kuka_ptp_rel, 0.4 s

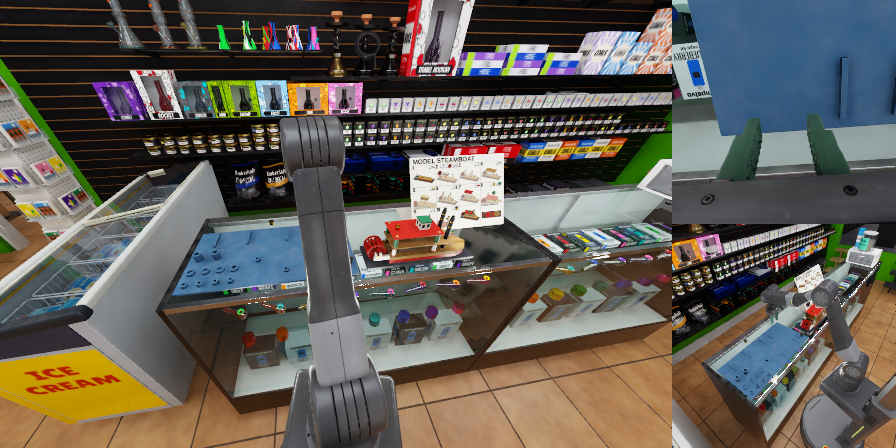R joints -17 41 60 0 79 5, 643 113 115, 0 -1 -100, -22 97 -1, 38. Torso joints 480. Head 4 36. Camera -80 7 579, 81 6 -59, 7 -100 0

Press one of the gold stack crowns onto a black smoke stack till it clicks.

PTP_REL {A1 -7.24, A2 6.89, A3 -8.80, A4 0.01, A5 1.91, A6 7.24}
